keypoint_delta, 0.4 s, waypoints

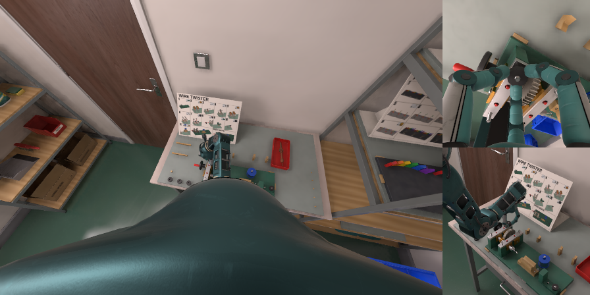R -67 798 378, 0 100 0, 98 0 -21, 23, tips 0 -19 151, 19 11 151, -16 9 151. Base. Camera 919, 0 87 50, 100 0 0

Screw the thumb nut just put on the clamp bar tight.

R501500501489499503512499499t500492500i505503500m492504500 B500500500
